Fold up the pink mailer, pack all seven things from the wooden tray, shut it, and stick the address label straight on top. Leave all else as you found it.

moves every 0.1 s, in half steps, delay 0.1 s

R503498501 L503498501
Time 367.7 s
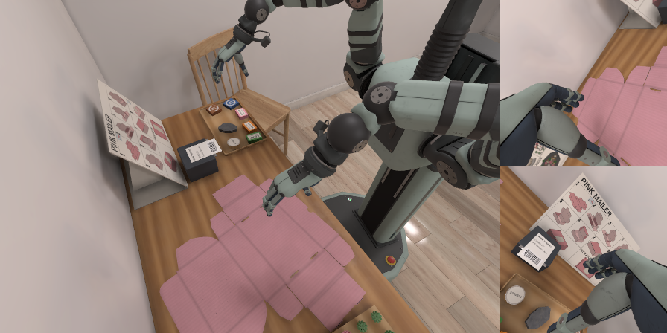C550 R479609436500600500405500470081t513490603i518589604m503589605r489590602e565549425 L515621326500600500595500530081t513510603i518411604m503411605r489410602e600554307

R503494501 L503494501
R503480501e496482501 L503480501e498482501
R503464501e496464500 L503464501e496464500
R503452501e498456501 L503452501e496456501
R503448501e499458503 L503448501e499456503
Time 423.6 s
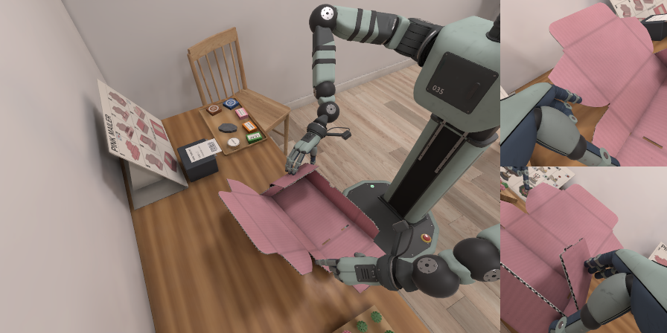C550 R534661380486589457426462444081t513493603i517590604m504590605r490590603e555583471 L544655302482583552597505525061t512511603i513411604m505463562r492466555e641591302

L478502466515466505500
R503504501 L475502469515468505500
L472500483515470505500
Ri500494502 L466498501512474504500
L465498527505486502500
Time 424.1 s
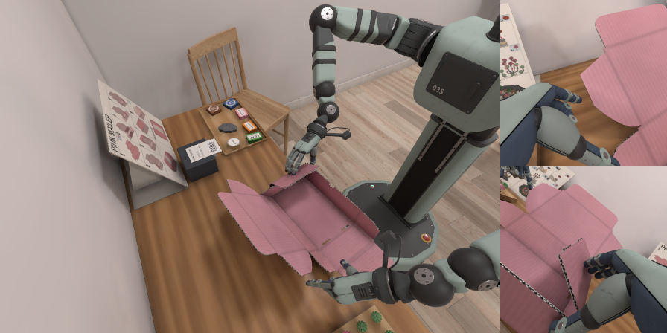C550 R534661380486589457426462444081t513493603i518589604m504590605r490590603e555583471 L534655297463574555585503553061t512511603i513411604m505463562r492466555e639596303

L471498546501496502500
L483492550
L498482544500500500500
L521472537
Rt500501500 L539464534e543476479
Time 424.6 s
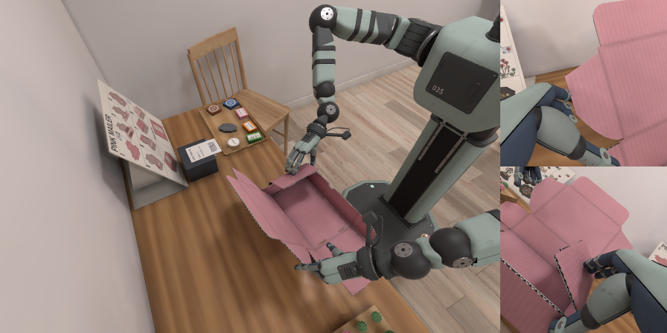C550 R534661381486589457426462444081t514493603i517588605m504590605r490590603e555583471 L532651307462574555584503554061t512511603i512410603m505463562r492466555e639593303

Ri501496501 L549464532e545478478
L547466533501502497500e543476483
L547472533e542480486
Rt499501501i502497501 L546482534e538488487
L547488533501500497500e534494489
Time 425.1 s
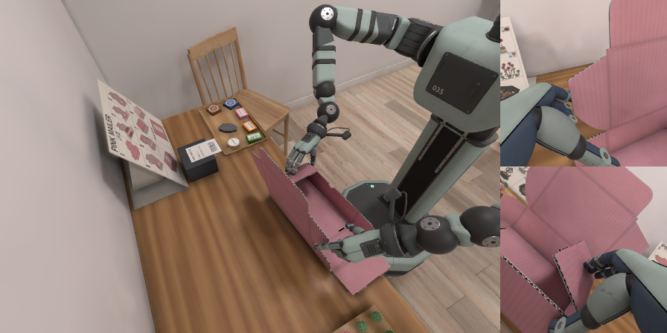C550 R534661381486589457426462444081t514493603i517588604m504590605r490590603e555583471 L545644316463574555584502554061t512511603i512411604m505463562r492466555e652587297

R502502499502498499500 L544492530i501501501e533492491
R505502496508492499500t499502500i501496501 L528496521e517500495
R508502493514484499500i501495501 Le502502499
R510506487519482499500
R511508485523484499500i501495501 L501502502
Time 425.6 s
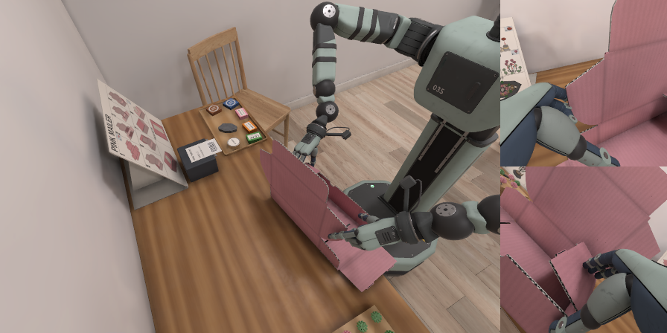C550 R535662379491593464431468435081t512493603i518586605m503590605r490590603e555580468 L551643319463574556584501554061t512511603i513411604m505463562r492466555e657587296

R512506487525488499500i501495501
R509502490522494500500t500498500i500496501
R505500496513496501500t500497500i500497501m500498500
R503500501504498500500i500497501 Lm500501501
Rt500498501i499497501m500498501
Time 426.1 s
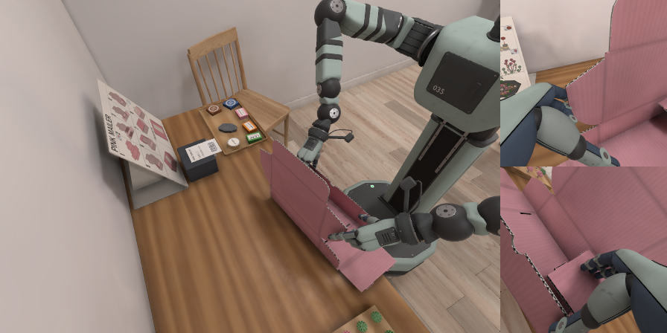C550 R537663377492597478436478427081t512491603i518580606m503590605r490590603e556575460 L551643319463574556584501554060t512511603i513411604m505464563r492466555e657587296

Rt500499500
Lm499500500
Ri500499500
hold
Ri500501500m501499500
Li499500500
Ri500501499 Lm500499499
Ri500501499
